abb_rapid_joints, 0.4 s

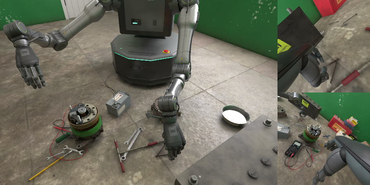R joints 36 48 89 70 -91 -27, 679 -429 292, 0 1 -100, 71 70 0, 114, tips 18 -13 147, 25 124 148, 5 125 149, -15 125 145, -33 123 122. L joints 35 5 67 -14 -69 35, 782 261 16, 0 0 -100, -91 -42 0, 6, tips 21 -39 128, 21 -74 129, 8 -52 88, -12 -48 79, -25 -47 71. Torso joints 27. Camera 1265 258 761, -76 -21 -62, -24 97 -3
T_ROB_R: MoveAbsJ [36.3,47.5,89.1,70.4,-91.4,-27.0], vmax, fine, tool0;
T_ROB_R: g_MoveTo 114.2;
T_ROB_R: Set_thumb [17.8,-12.7,147.0];
T_ROB_R: Set_index [25.1,124.1,148.4];
T_ROB_R: Set_middle [4.7,124.7,149.1];
T_ROB_R: Set_ring [-14.9,125.1,144.7];
T_ROB_R: Set_little [-33.4,123.0,122.4];
T_ROB_L: MoveAbsJ [34.8,4.8,66.7,-13.5,-68.8,35.0], vmax, fine, tool0;
T_ROB_L: g_MoveTo 6.0;
T_ROB_L: Set_thumb [20.8,-38.8,128.2];
T_ROB_L: Set_index [21.4,-73.6,129.3];
T_ROB_L: Set_middle [7.5,-51.6,88.2];
T_ROB_L: Set_ring [-11.7,-47.7,78.8];
T_ROB_L: Set_little [-25.4,-46.6,70.7];
Set_torso [26.8];

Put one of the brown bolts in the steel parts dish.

T_ROB_L: MoveAbsJ [34.4,4.7,64.6,-13.9,-66.3,35.6], vmax, fine, tool0;
T_ROB_L: g_MoveTo 6.3;
T_ROB_L: Set_thumb [20.7,-38.4,127.9];
T_ROB_L: Set_index [21.3,-73.7,129.4];
T_ROB_L: Set_middle [7.0,-51.7,88.3];
T_ROB_L: Set_ring [-11.8,-48.3,78.8];
T_ROB_L: Set_little [-24.7,-46.6,70.8];
